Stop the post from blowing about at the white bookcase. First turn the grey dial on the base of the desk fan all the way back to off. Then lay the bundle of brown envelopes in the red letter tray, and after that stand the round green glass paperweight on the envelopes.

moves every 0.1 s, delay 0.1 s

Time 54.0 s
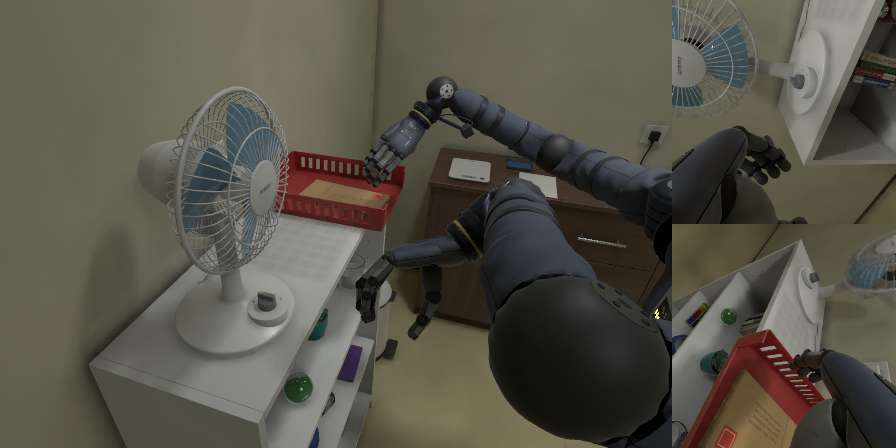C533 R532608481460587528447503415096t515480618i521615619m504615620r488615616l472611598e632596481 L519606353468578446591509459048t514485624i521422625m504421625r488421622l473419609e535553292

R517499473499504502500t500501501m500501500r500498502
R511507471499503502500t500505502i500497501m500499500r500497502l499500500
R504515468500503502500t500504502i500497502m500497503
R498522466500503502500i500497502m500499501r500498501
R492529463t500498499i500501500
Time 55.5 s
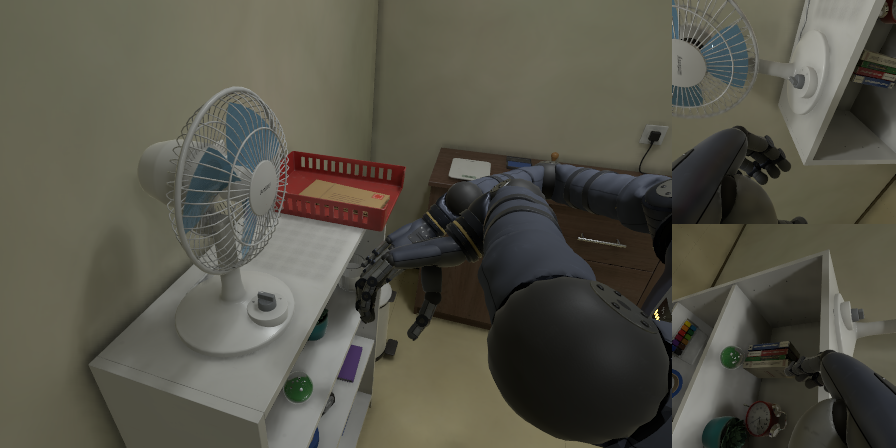C533 R528646426457583535435498424096t515487622i521607624m504610623r488607621l472604602e626614476 L519606353468578447591509459048t514485624i521422625m504421625r488421622l473419609e535553292

R479538470t500503501i500496501m500495502r500498500
R477539472500501501500t500502501m500495502
R475539475500501501500t500501501i500498501m500496501r500498500l500502499
R473540477501501502500
R471540479501501502500t500502501i500498501m500497500r500498500l500501500
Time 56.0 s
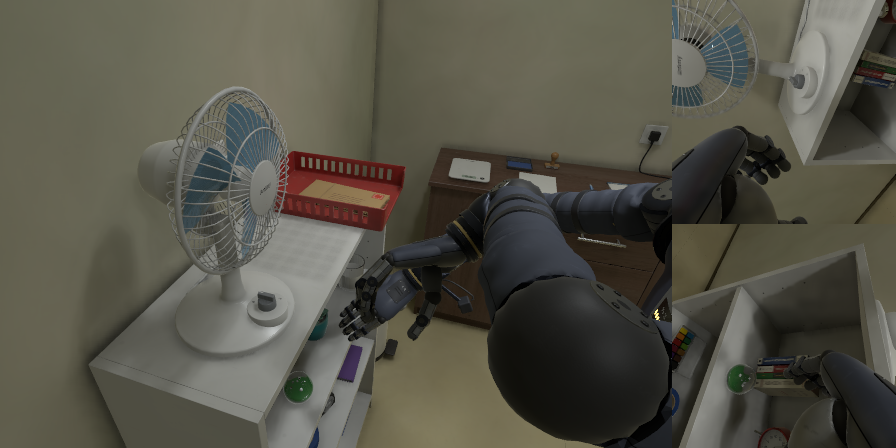C533 R516667410456583536433497426096t515489623i521604625m504605625r488605622l472601604e612629464 L519606353468578447591509459048t514485624i521422625m504421625r488421622l473419609e535553292

R470540480500501501500m500498500
R470540480500501501500t500502500m501500500r500498500l500499501
R470540480500501501500t500507502i500497501m500499501e479516465
R471539481500501502500t500501500i500498500m500498500r500498500l499500500e479513465
R474535483500501502500t500504501i499500500l500499500
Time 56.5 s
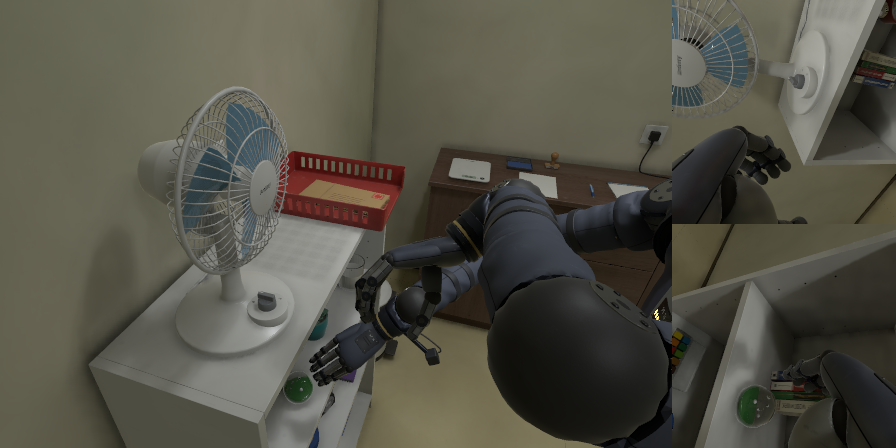C533 R500688399456582537431496427093t515494625i521601626m504603625r488602622l472601604e601641446 L519606353468578447591509459048t514485624i521422625m504421625r488421622l473419609e535553292

R478529486500501501500t500508501i500499500m500497500
R485519491t500498500i500502499m500499500
R492511496i501504499m500501500l499503499
R497505499i500501499m500501499
Rm500501500
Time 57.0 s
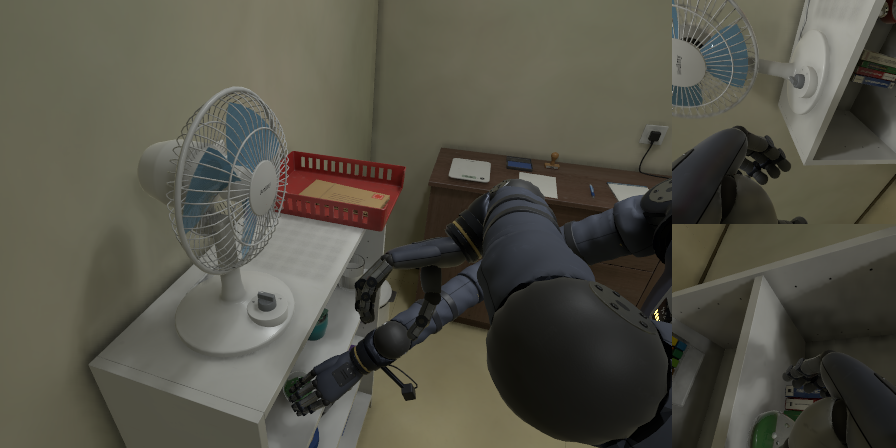C533 R490701392455581538430495428088t515497625i521599626m504599626r488601622l473597606e594644433 L519606353468578447591509459048t514485624i521422625m504421625r488421622l473419609e535553292

Rl500502499
hold
R499500501i500499500
R496502504t500505501i500497501m500498500
R491506509t500501500i500499500m500501500r500499500l500499500
R485510515t500506501i500496501m500498500
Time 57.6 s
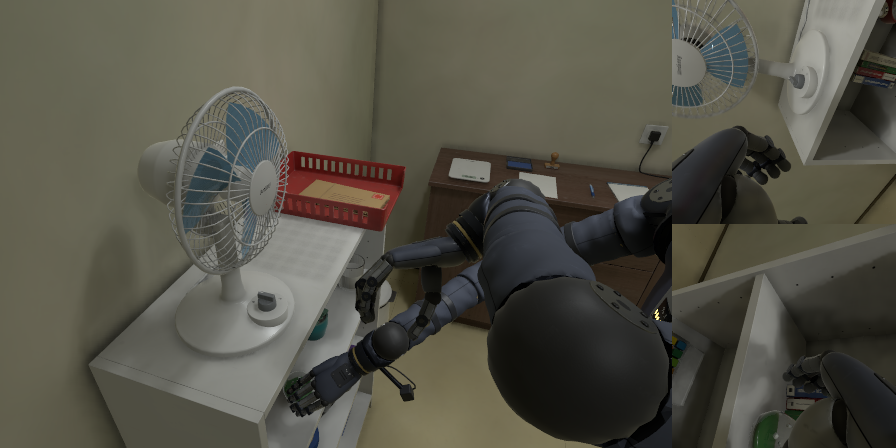C533 R489702393455581538430495428090t515494625i521598626m504600625r488601622l472600605e593644432 L519606353468578447591509459048t514485624i521422625m504421625r488421622l473419609e535553292

R481513518t500499500i500501500m500500499r500498500l500499501
R480514519t500506501i500497501m500497500
R483512516t500498499i500502499m500499500r500498500
R489507512t500505500i500497500m500497500
R494503507t500514501i500493501m500495500
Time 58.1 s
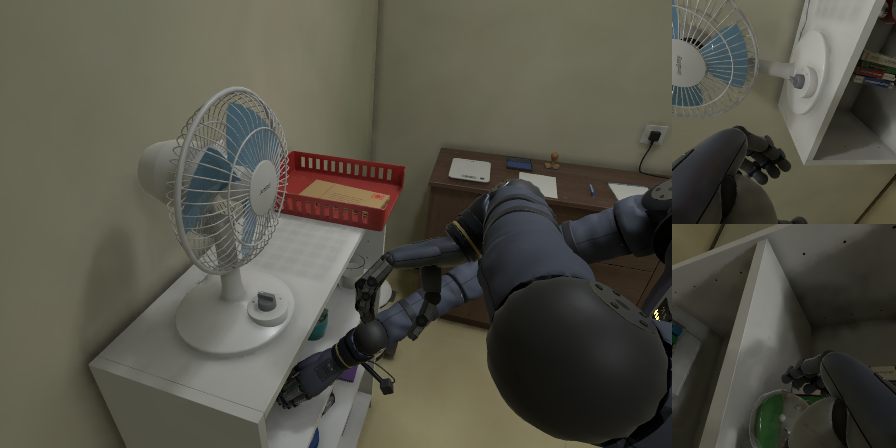C533 R480709402455581538430495428083t515500626i521596626m504598625r488598622l472598606e586640427 L519606353468578447591509459048t514485624i521422625m504421625r488421622l473419609e535553292

Rt500498499i500501500m500499500
R499500500
Ri500504499m500498500r500499500l500501500
Rt500505499i500492499m500489500r500490500l500494502
Rt500511500i500490500m500488500r500488500l500491504
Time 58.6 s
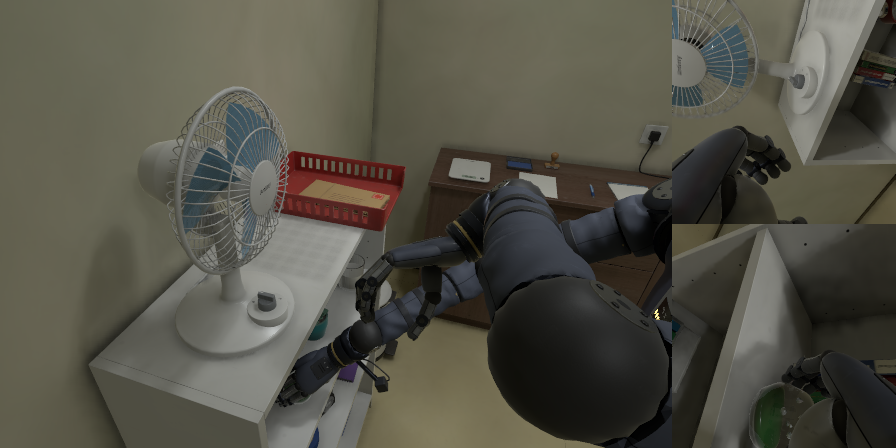C533 R478710403455581538430495428083t515498625i521596626m504596625r488597622l472599605e585638425 L519606353468578447591509459048t514485624i521422625m504421625r488421622l473419609e535553292

Rt500511500i500490500m500488500r499488500l500488503
Rt500510500i500491500m500495500r499495500l500495501
Rt500498500i500496500m500501500r500495500l500496500
Rt500505500i500499500m500498500l500497500
Rt500516499i500495499m500495499
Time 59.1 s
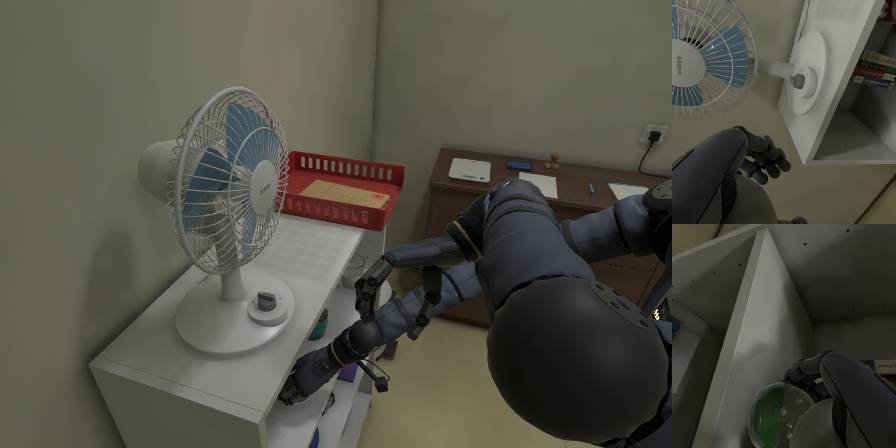C533 R478710403455581538430495428063t515506625i521584626m504585625r487583622l473585610e585638425 L519606353468578447591509459048t514485624i521422625m504421625r488421622l473419609e535553292

Rt501527497i500490499m500492499
Rt501527497i500488499m500492499r500499500
Rt501527496i500485499m500489498r500497500l500497500
Rm500488498
hold
Rr500499500
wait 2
